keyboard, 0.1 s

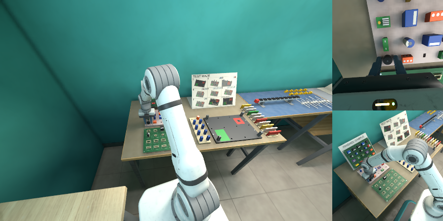R -138 639 581, 0 100 0, 99 0 11, 32. Camera 1470, 0 67 75, 100 0 0

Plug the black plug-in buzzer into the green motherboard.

> x32
